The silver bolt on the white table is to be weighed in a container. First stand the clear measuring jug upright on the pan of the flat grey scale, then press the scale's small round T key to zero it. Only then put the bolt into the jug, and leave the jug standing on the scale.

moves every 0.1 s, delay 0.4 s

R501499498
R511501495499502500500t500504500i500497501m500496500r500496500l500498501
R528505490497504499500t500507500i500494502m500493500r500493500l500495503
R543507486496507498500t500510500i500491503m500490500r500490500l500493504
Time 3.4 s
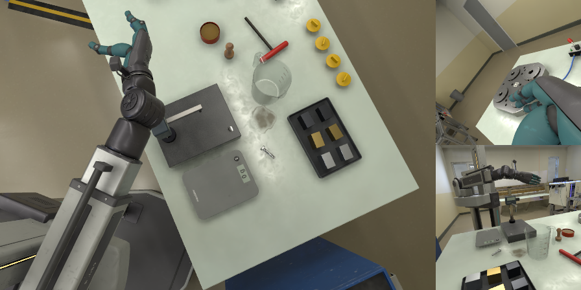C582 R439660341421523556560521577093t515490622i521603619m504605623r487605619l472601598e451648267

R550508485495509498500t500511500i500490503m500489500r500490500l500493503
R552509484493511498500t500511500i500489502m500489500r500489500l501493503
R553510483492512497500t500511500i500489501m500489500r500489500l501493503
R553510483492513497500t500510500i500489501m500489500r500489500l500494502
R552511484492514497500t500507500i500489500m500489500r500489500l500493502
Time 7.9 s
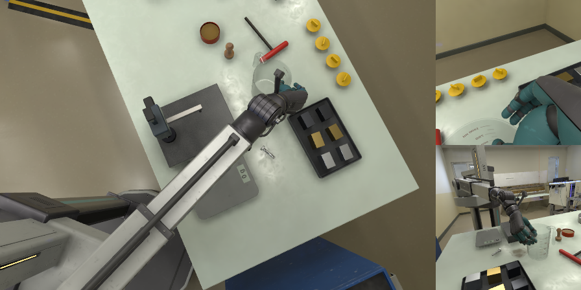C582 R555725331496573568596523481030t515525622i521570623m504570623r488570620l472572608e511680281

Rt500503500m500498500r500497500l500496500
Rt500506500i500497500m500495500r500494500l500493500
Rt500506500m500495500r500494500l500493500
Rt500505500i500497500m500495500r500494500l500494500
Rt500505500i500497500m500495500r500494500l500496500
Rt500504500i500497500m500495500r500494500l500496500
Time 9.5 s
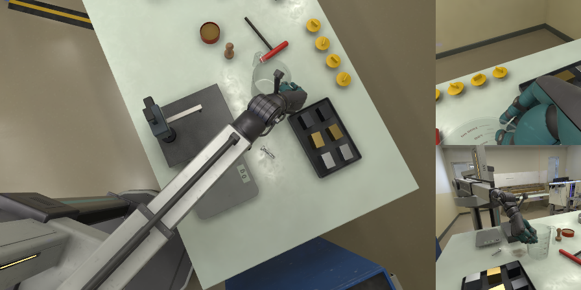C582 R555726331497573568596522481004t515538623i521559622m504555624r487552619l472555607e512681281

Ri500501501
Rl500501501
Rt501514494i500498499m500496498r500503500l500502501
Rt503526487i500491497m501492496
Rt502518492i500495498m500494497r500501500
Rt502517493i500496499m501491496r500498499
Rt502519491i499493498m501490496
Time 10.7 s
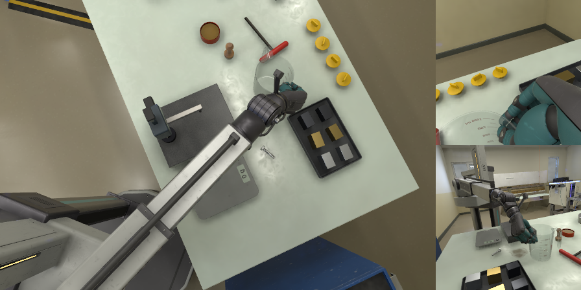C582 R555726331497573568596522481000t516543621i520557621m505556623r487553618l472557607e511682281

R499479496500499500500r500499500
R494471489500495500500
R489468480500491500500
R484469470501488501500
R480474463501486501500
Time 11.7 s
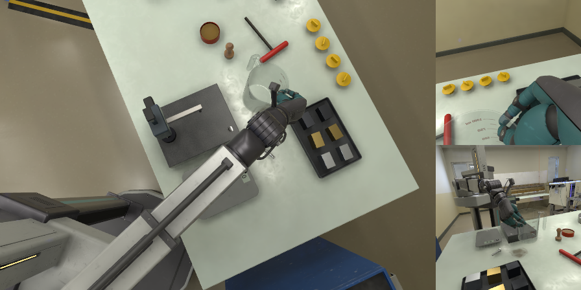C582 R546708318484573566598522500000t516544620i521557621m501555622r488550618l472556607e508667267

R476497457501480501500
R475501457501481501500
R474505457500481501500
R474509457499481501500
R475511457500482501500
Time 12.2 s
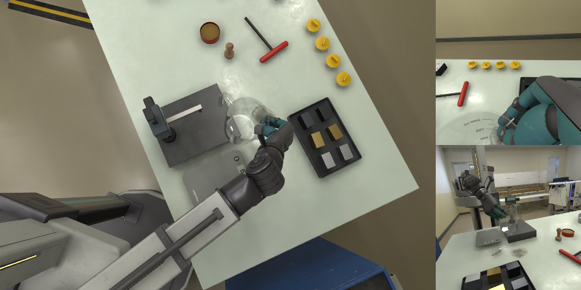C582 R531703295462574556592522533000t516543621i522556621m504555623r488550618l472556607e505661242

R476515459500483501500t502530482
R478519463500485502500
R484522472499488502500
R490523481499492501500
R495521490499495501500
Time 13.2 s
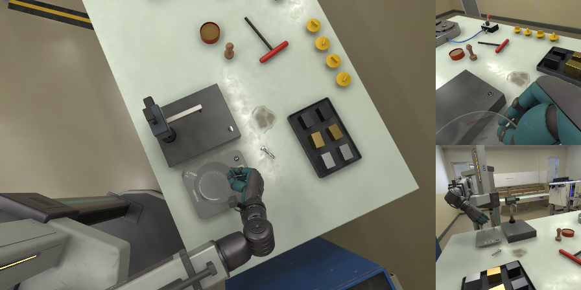C582 R510719262440573532565522573000t516543621i522556621m504555623r488550618l472556607e501673212

R501499499
hold
R501501498
R501503498
R501504498
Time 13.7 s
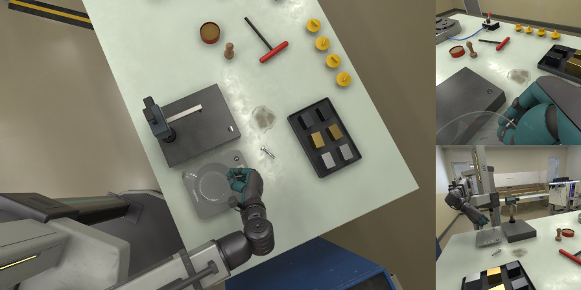C582 R510720261440573531565522573000t516543621i522556621m504555623r488550618l472556607e501675212

R501504498
R501504498
R501504498
R500499499
Rt501530482m501485491r500499499
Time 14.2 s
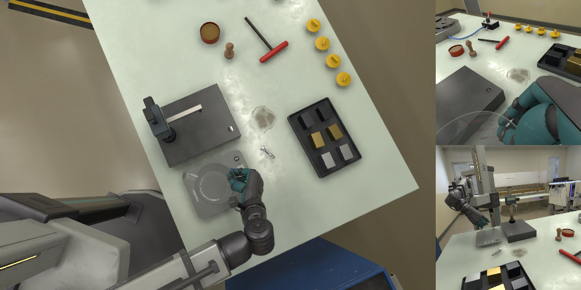C582 R510722261440573531565522573000t516543621i522556621m504555623r488550618l472556607e501676212

hold
hold
Rm498486492r500498499
R501499498
Rt500520489i498490496m497490495r500499499
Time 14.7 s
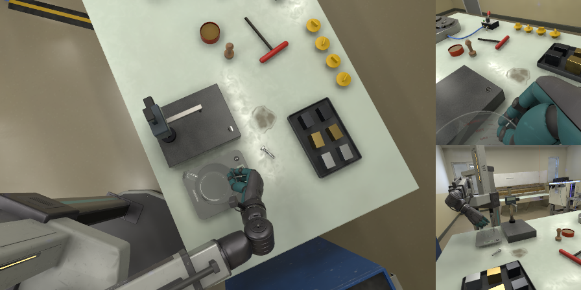C582 R510722261440573531565522573000t516543621i522555621m506555623r488549618l472556607e502677212

Rt500505498i499498499m498497499r501500500
Rt500499500i500501500m500501500r500501500
R500499499l500501500
Ri501501501m501501500r500502500l500502500
Rt500500499m500501500r500502500
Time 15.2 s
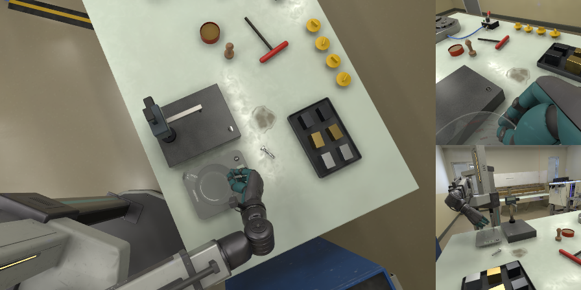C582 R510722261439573531565522573000t516543621i521556621m507555623r488549617l472556607e502677212

R501497498t500497499i500504501m501504500r500504500l500504500
R503490496t499492499i500506501m499509499r499509501l500506500
R505481495t499488500i499509501m498511500r500509501l500509500
R507472495500499500500t499488501i499510501m498511500r500513502l501508500
R511468501499497499500i499507500m497506500r500511501l500510500
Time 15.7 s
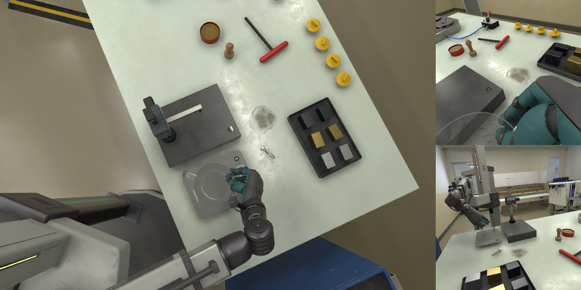C582 R510722261439573531564523573003t516540621i522558622m508557623r488551617l472557608e501676212

R520472516498495499500m498502500r499509501
R526484529498494498500l500504500
R525505533497493497500r500502500
R518523529497492497500
R508537518497492497500
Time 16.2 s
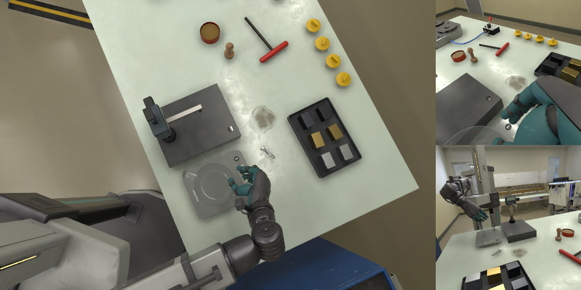C582 R514709261440574528563523574029t515526622i521569623m505571623r488567619l472570608e504667212

R500545508497492497500
R495548502497492497500
R494547501497492497500
R494541500498494497500
R496534499498495497500
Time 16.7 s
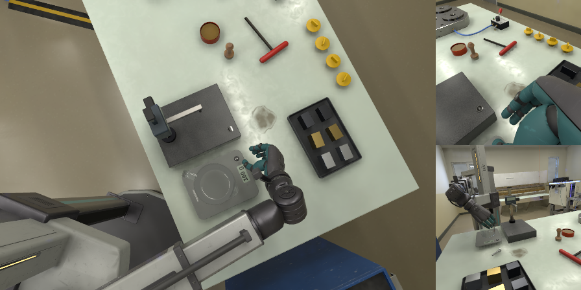C582 R523719275440579515552525581030t515525622i521570623m504570623r488571619l473572608e518670229

R496527498
R497519498499498499500
R499509498
hold
hold
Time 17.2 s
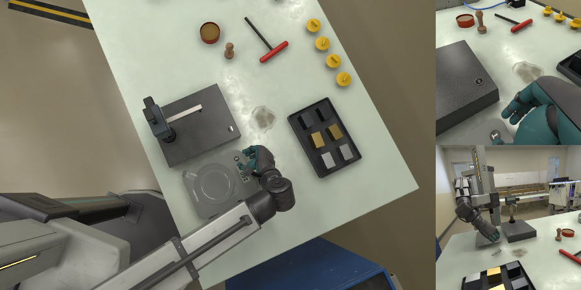C582 R520741275442582504543527586030t515525622i521570623m504570623r488571619l473572608e518688234

hold
Rt508503501i501507500m500502501
Rt532517497i502529497m499516502r499508501l499502500
Rt548537485i504553485m499540500r498530499l497509499
Rt543554468i504555475m500564484r497547492l491531489
Rt516560457i504541473m501558476r496555479l489541479
Rt493547464r497538480l492535477
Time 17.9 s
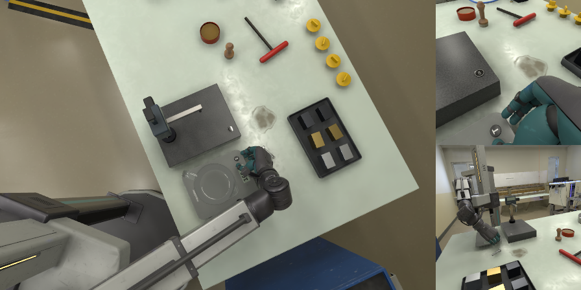C582 R519745275443582502543527586030t517526622i521571623m504570623r488571619l473572608e518692235

Rt490524480i501507493m500513489r498520485
Rt492507496i498496504m500501500l499507492
Rt495492507i493473521m499476516r500493506l499500499
Rt491478512i490442528m499429518r502452520l502477516
Rt482465510i493427519m501404492r506411502l510439516
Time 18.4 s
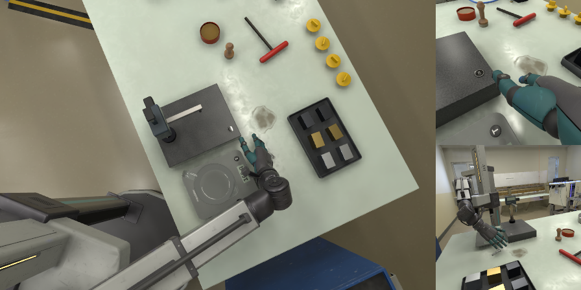C582 R519745275443582503543527586031t567594581i526637596m504641605r483631604l462612590e518692235

Rt471456500i499437505m503421470r508411478l517422493
Rt474465494m503459467r507444465l515439476
Rt481477496i501486497l512471472
Rt492492497i500496499m500496493r501494490l507492485
Rt496498497r500497492l503498493
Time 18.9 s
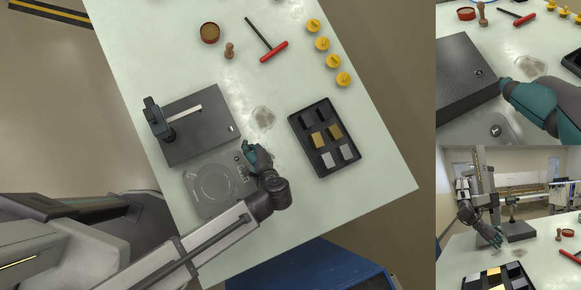C582 R519745275443582502543527586000t549582587i516586623m503578622r484589618l464594600e518692235

R499500499t498498499m500499498r500498494
R497501500t499498499l501500498
R497502500t499499498
R497502500t499500498
R496503500
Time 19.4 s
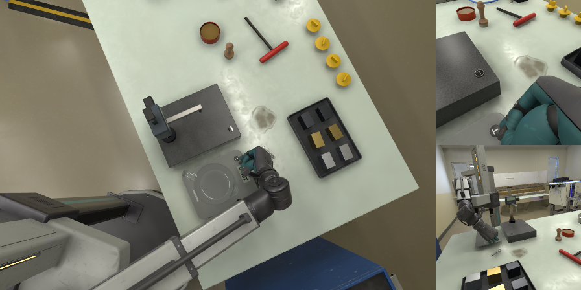C582 R519745275443582503543527586000t523546582i518551620m506537588r491532582l480532573e518692235

R496503500
R497503500
R498503500
R498503500
R498504499
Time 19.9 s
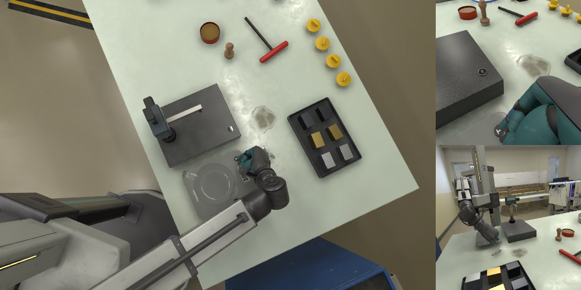C582 R517746275443582502543527586000t522545580i518550619m506536587r491532578l481532571e516693235

R499504499
R500504499
R500505499
R500506499
R500499499
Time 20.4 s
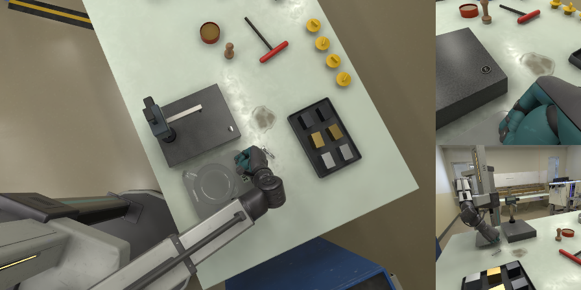C582 R516749276443582502543527586000t522545580i518550619m506536587r491532578l481532571e514695236

Ri499503501
Ri499504501
hold
hold
Ri499502501
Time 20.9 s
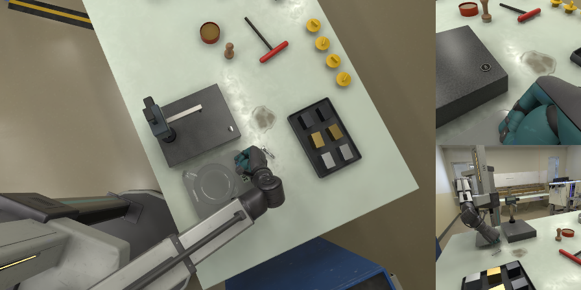C582 R516750276443582503543527586000t522545580i518547618m506536587r491532578l481532571e515696236

R500498498
R500493498
R502487500
R506478502
R510471504i500499500
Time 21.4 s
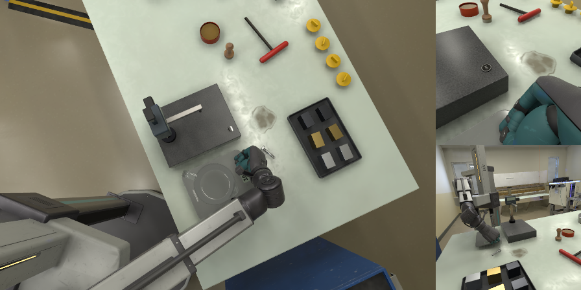C582 R516749276443582503543527586000t522545580i518549619m506536587r491532578l481532571e514695236

R511471504
R509475503
R505486501
hold
R500499499
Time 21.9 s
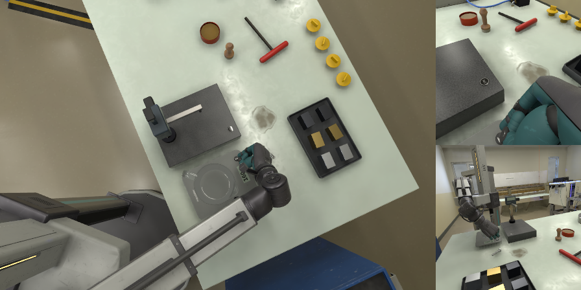C582 R518739277443582502543527586000t522545580i518550619m506536587r491531578l481532571e516688237

hold
Ri500501500
Rt499499508i499509502
Rt497489527i498527504
Rt495464540i498540502
Rt495453533i499541498l501500500
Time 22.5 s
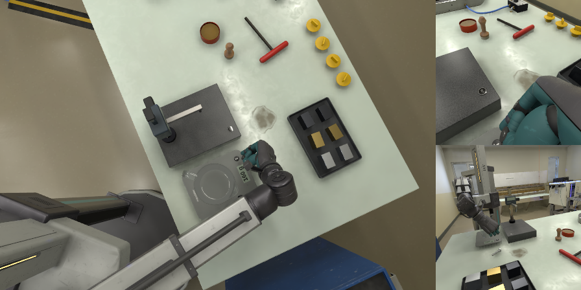C582 R520734278443582502543527586000t522545580i518550619m506536587r491531578l481532571e518682238

Rt496455516i500529495
hold
hold
hold
R513501500500501495500t500501500i500498501
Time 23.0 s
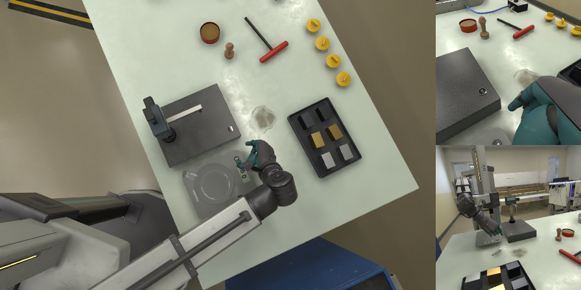C582 R520734278443582503543527586042t516508622i515594621m506536587r491531578l481532571e518682238

R526503501499503489500t500505500i500495502
R531505501499504485500t500509500i500492503
R530506501499504483500t500511500i500490503
R529507501499505482500t500509499i499490499
R528510501499505481500t500509494i499489492
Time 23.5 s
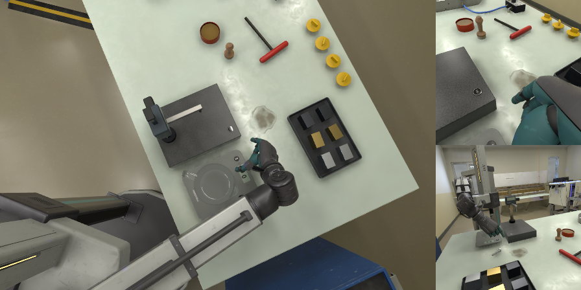C582 R524735278447585503545525586063t515491622i516602619m506536587r491532578l481532571e519682238

R525516501499504481500t500510488i500489486
R520522500499504483500t500509487i501490486
R512523499500503487500t501510489i502490490
R505520499500502492500t501509493i502490496
R501512499500501496500t501510495i501491498
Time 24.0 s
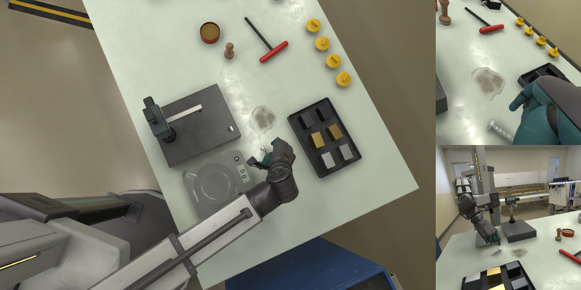C582 R540740280476597504557511581040t515506619i515586617m506536587r491532578l481532571e518683239

Rt501510497
R500501499t501506499i501495500
Rt501504500
hold
R501499499t500502500i500499500
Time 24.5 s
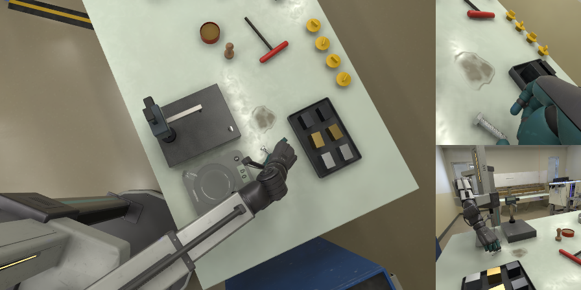C582 R545749280492600504561502579017t517522605i517570605m506536587r491532578l481532571e515692240

Rt500499499i500498499l501500500
R500500499500501500500t500499500i500499500
R500503499500502500500t500501500
R500504500500502500500t500504499i500496499m500499499r500499498l501500499
R499504500500502500500t500502500i500501500m499500500r500500499l501500500
R499504499500502500500m500500501
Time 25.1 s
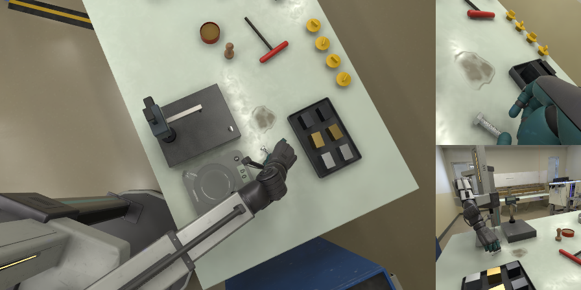C582 R545749280492600504562502579009t517527604i518566605m506536587r491532578l481532570e514693240

R499505499500502500500m500501501
R500505500500503500500
R500505500500503500500
R500505499
R500505499500501500500
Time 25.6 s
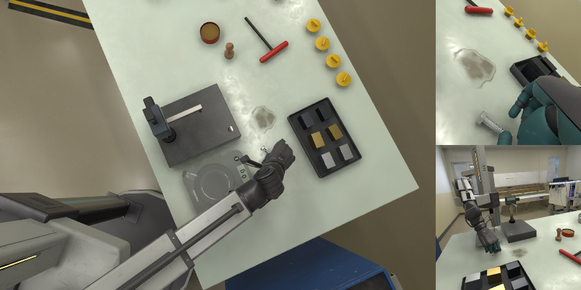C582 R545752280493600504565502576007t517529604i518566605m506536587r491531578l482532570e513694241

R500505499
R500504499
R500504499
R500504499
R501505499
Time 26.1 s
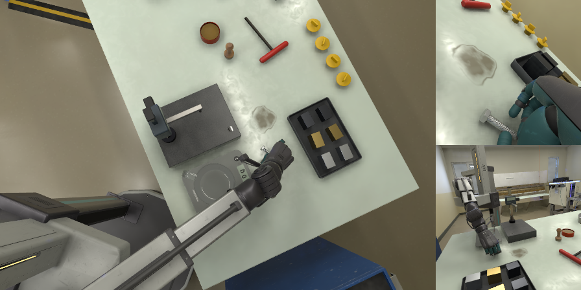C582 R544755280493600504567502574008t517529604i518567605m506537587r491531578l482532570e512697241

R501505499
R501505499
R500499499i499500501
hold
hold
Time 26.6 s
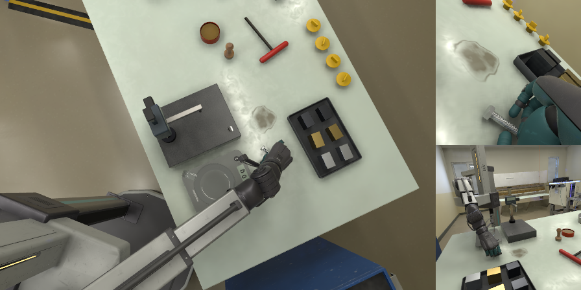C582 R544757280493600504567502574008t517529604i518566605m506537587r491531578l482532570e512699241

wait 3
Rt500503500i500497500
Rt500505500i501495499
Ri501495499
Ri501495499
Rt500502500i501495499
Ri500495499
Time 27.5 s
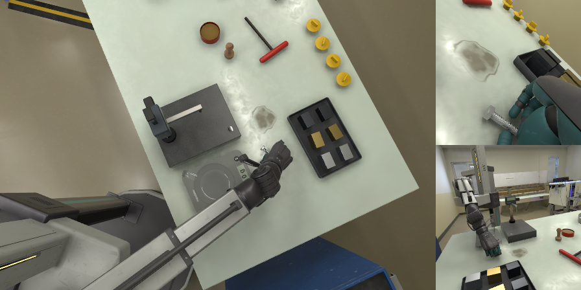C582 R544757280493600504567502574006t518530604i518565605m506537587r491531578l482532570e512699241

Rt500502500i500495499
Rt500503500i501495499
Rt500500499i500499499m500499499
R500500499t501503498i501497498m500499497r500499498l501500499
R500501499t501505496i501496496m500498496r500499496l502499496
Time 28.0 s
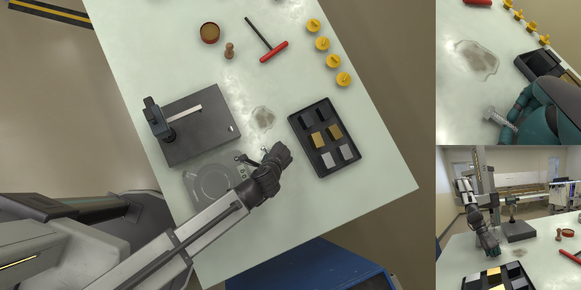C582 R544757280493600504567502574000t517535604i519557604m506537587r491531578l482532570e512699241

Ri501496497m500498496
R501501499t500505498i501494497m500498496r500499496l502499496
Rm500498496r500499496l502499496
R500501499m500499496r500499496l501499496
Rm500499496r500499496l501500496
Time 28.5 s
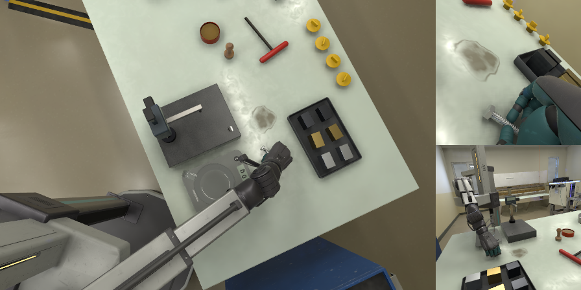C582 R544758280493600504567502574000t518537603i520556603m506535584r491531576l482531568e512699242

Rm501499496r500499496l501500497
Rm501499496r500499496l501500497
Rm500499496r500499496
Rm500499496r500500496l500501498
hold
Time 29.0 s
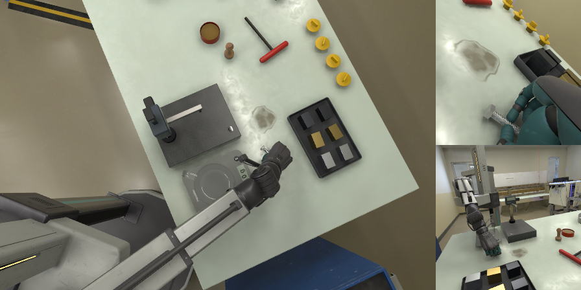C582 R544758280493600504567502574000t518537603i520556603m506533578r492529571l483530561e512700242

R501500499m500500497r500500496l500501499
R501496499
R500493499
R500489499
R500486499
R500484498
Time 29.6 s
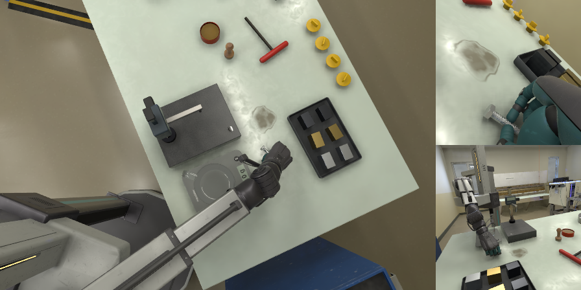C582 R544757280493600504567502574000t518537604i520556603m507532572r492529566l483531557e512699242

R499483498
R499480498499502501500
R498475497497503501500
R495472496495505500500
R491467495493507500500
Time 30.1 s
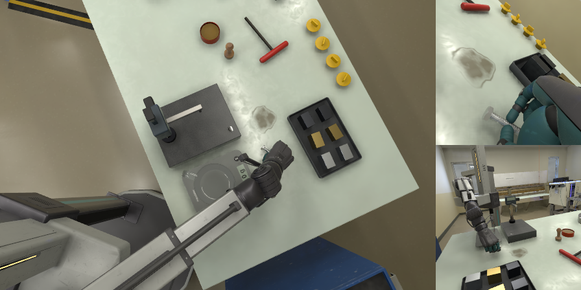C582 R544752280493600504567502574000t518537604i520555603m507532571r492528565l483531557e512694241

R487462492491509501500
R484459489489510501500
R480459487487512501500
R477461486487513502500
R476464485486513502500
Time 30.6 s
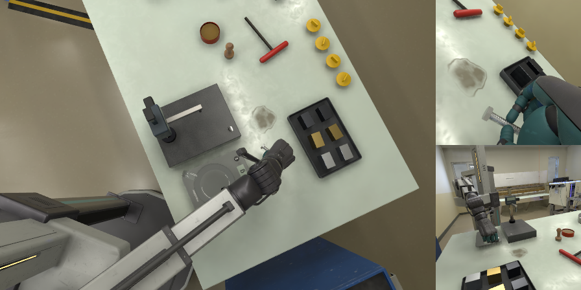C582 R541738279492600498573507568000t518537604i520555603m507532571r492528565l483531557e507681243

R474467483486513502500
R471471482486513502500
R469476480486513502500
R466481478485513502500
R462487476485513502500
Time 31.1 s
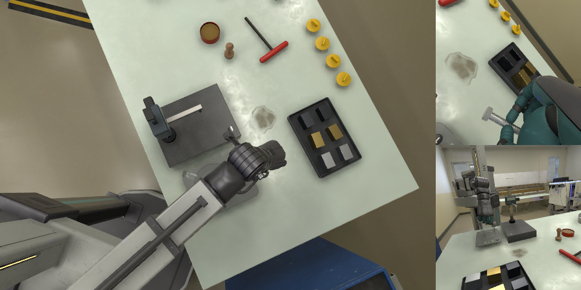C582 R530717272487597478585522547000t518537604i520555603m507532571r492528565l483531557e495661249

R459494474486513502500
R459503474487512502500
R463515476488511502500
R472523481491508502500
R484526488494505502500
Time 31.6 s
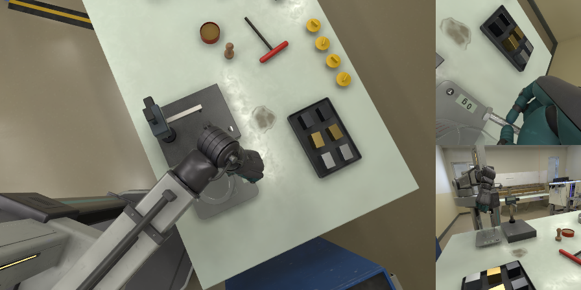C582 R512705260478589459593532518000t518537604i520555603m507532571r492528565l483531557e481651253

R493521495
R498511498499501501500
hold
hold
R500509499
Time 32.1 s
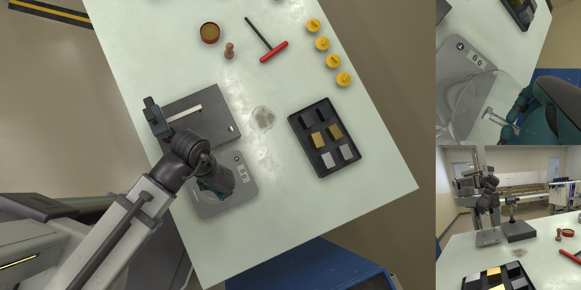C582 R494713249468580449594535496000t518537604i520555603m507532571r492528565l483531557e469660252

R500520499t501505497m500501499r500501498
R500526500
R500527499
R500526499
R500524499
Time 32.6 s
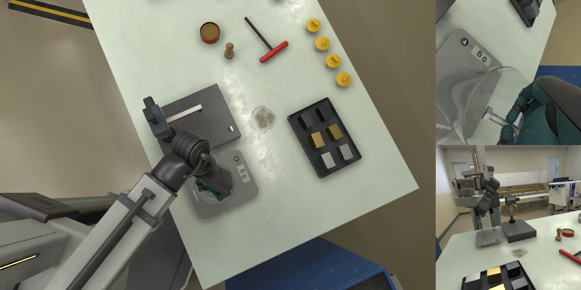C582 R494717249467579449593535495000t518537604i520555603m507532571r492528565l483531557e469664252

R501521499
R501518499
R500514499t501506496i501494497
R500511499
R501506499
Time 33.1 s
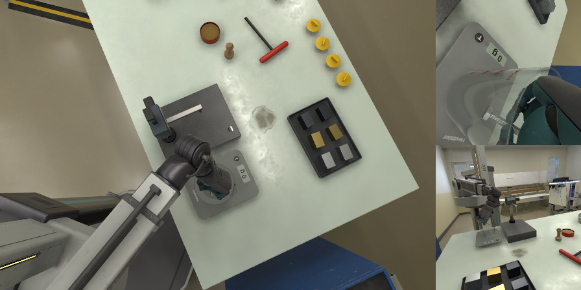C582 R493732249467579448593535495000t518538604i520555603m507533570r492529564l483531556e469675253

R501502498500500500500
hold
R500499499
Rt500505497i500496498
Rt500502499i500499499r500500499
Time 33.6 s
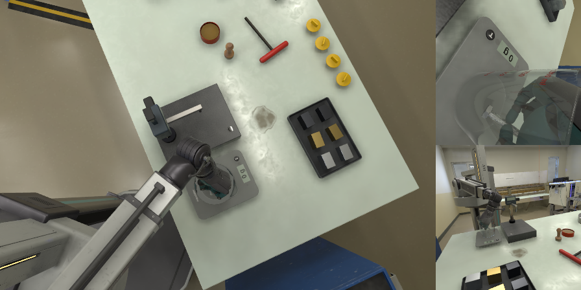C582 R493739249467579449593535495000t519537604i520555603m507533570r492529564l483531556e470681253

Rt500499500i500501500r500500501
Rr499500500
Rt500498500r500500499
Rt500497500i500505501m500501506r500500503l500499504
Rt500496500i499506501m500502509r500501505l500499506
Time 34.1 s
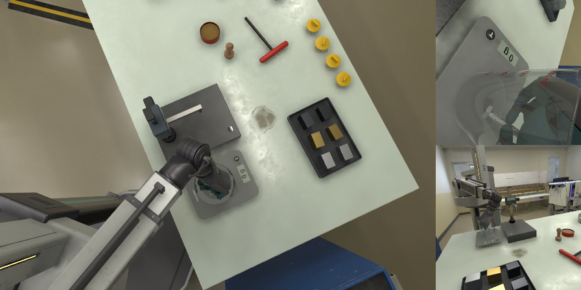C582 R493739249467579448593535495000t519537605i520555603m507533570r492529564l483531556e470682253

Rt499498500m500502509r499501506l499501507
R501499499t499500500i499502500m499502508l500501505
R501493499m499501506r500501503
R500486499i499500500r500501503l500501502
R500479499m500500502r500501503l500501502
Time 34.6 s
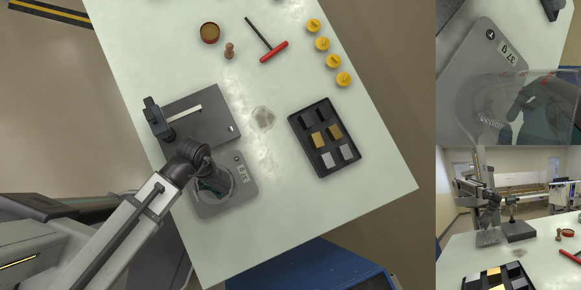C582 R493739249467579448593535495000t519534604i520559604m507534575r492529568l483530560e470681253

R501472499m500501502r500501503l500501502
R501464498m500501502r500500503l500501505
R501457499m500501502
R504455502r500500502
R509457507m500500501
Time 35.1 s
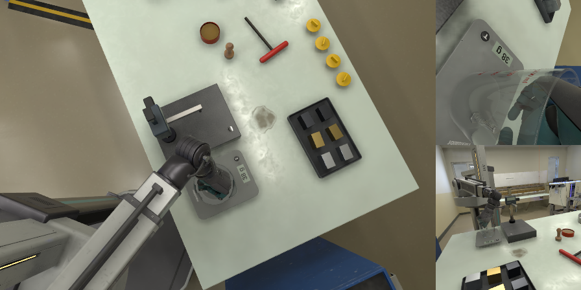C582 R493733249467579449593535495000t518534604i518561604m506535584r492531574l482532565e469677253

R519465516l500500501
R527473523l500500501
R531478527
R532480528
R529483525
